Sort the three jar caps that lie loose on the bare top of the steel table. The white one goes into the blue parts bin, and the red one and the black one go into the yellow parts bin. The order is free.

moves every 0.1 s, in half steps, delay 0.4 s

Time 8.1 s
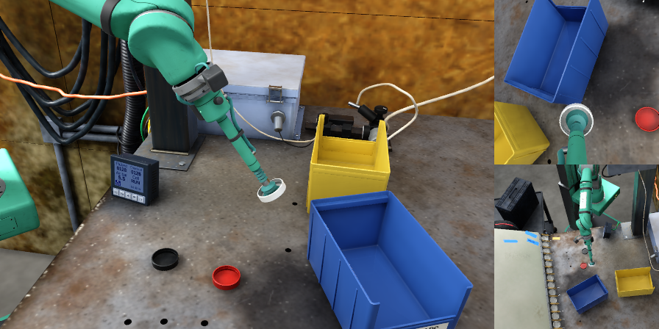C531 R520606401554584494434538435000e389519441

R581504483498500493500
R569506485
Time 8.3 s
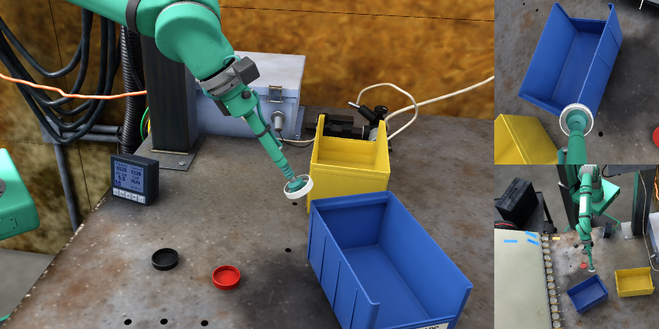C531 R530603399555583494435538434000e397524438

R553504488
R531504492
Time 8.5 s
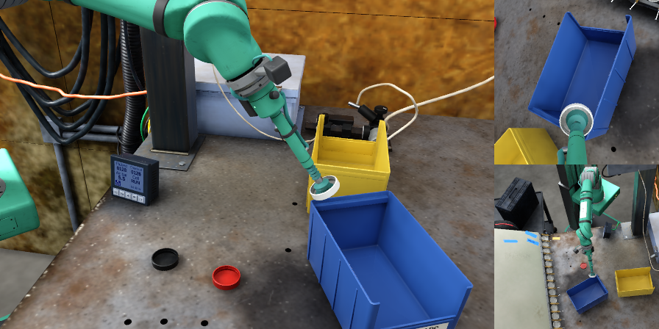C531 R540602397556583494435538434000e406529436

R511502498
hold
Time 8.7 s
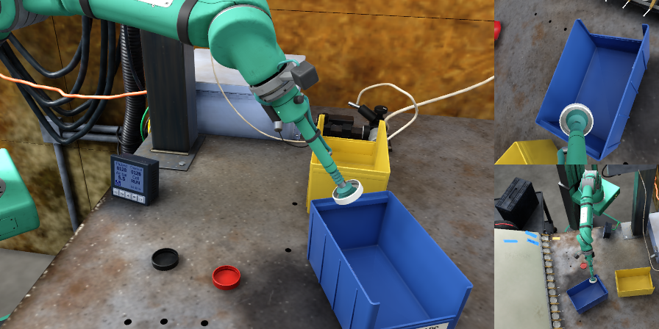C531 R549603395557582494436539434000e413536433

R500498500
hold
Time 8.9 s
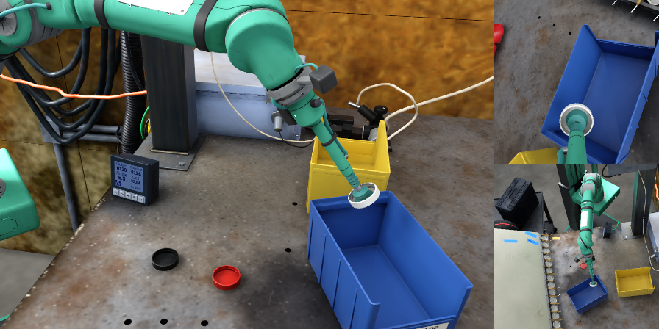C531 R554604394557582494436540434000e419541432

hold
R504518499
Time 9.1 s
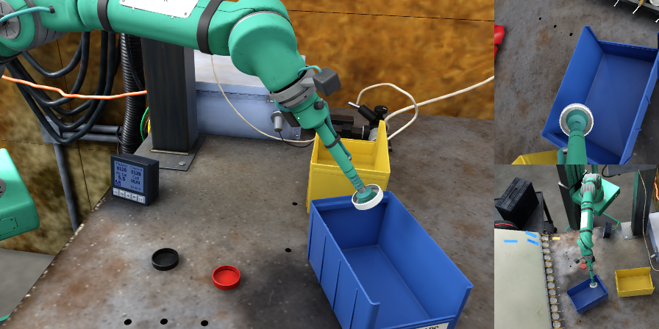C531 R554604393558581493437540434000e420542431

R508538501501500503500
R515562501502500505500
R519576501502500505500
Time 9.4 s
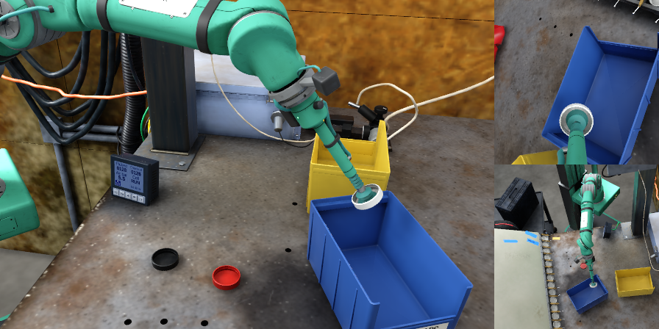C531 R554604393558581493437540434000e419542431

R519588501502498505500
R518584502501500503500
